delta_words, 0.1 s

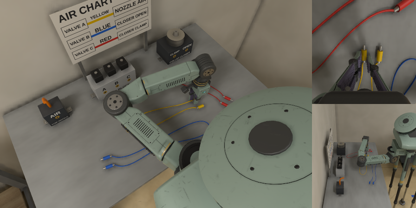R 192 900 548, 0 100 0, 41 0 -91, 12. Base. Camera 1779, 1 87 50, 100 -1 0

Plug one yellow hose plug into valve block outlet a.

R up 16 tipaway 0 close 6 B500500500
